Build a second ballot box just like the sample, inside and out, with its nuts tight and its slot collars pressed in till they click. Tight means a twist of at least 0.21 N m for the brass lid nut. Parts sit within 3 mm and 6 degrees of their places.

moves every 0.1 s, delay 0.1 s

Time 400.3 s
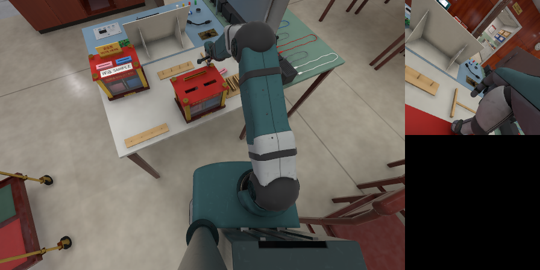C566 R506675445496597524482476596034t521515624i515582625m507544575e529573340 E500566

R516501501501500498500t492500500
R515502494500500498500t493495500
R509501489t496493501
R502500486t498493501
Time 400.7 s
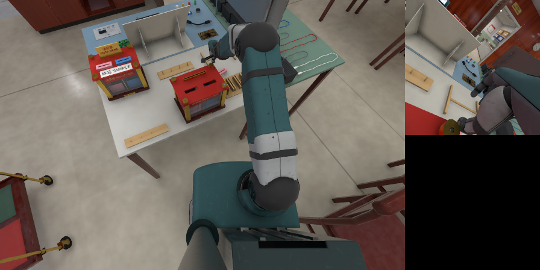C566 R512675444499597524482476595031t513517623i515582625m507544575e531571340 E500566

R497500487t500493501
R491500490500500501500t502495500
R487500494500500502500t504497500
R485500499499500502500t507498500
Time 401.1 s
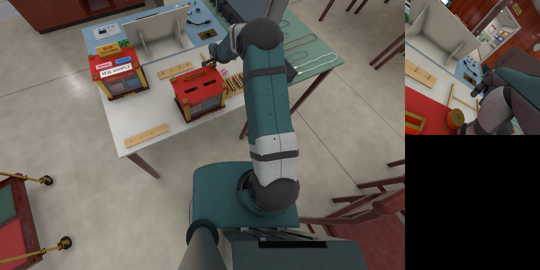C566 R510676439498597524482476595039t508509624i515582625m507544575e530569338 E500566

R486500505499500502500t509502501
R489500511t509506501
R496500515t506509501
R503500515501500499500t502508500
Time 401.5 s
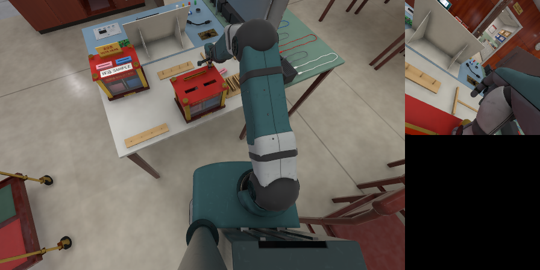C566 R505675441496597523482476596043t517505624i515582625m507544575e529571339 E500566

R510500511t499506500
R515500506501501498500t496503500
R517500501t491501500
R515502495500500498500t490496500
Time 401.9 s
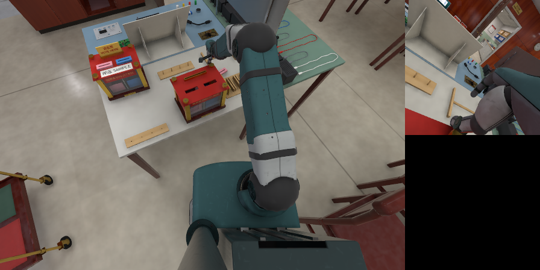C566 R510675446498597524483476595029t524519624i515582625m507544575e531573341 E500566

R510503489t490492500
R503502486t493489500
R496500486t497490500
R490500488500499501500t500492500
